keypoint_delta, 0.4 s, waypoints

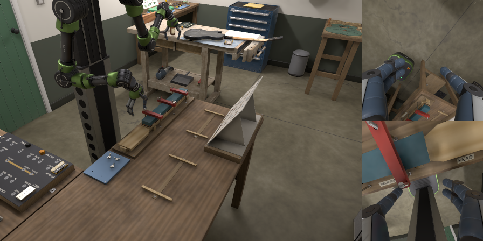R -234 806 1260, 0 100 0, -65 0 -76, 81, tips 0 -51 145, 12 48 147, -12 48 146. L -57 640 2074, 0 100 0, 100 0 2, 71, tips 0 45 145, 12 -43 146, -12 -44 146. Base. Camera 1787, 1 57 82, 100 -2 0

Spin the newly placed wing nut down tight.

R514500496504500503497500497t500498500i500500500m500501500 L501500500499500500499500500t500501499i500500500m500500500 B500500500
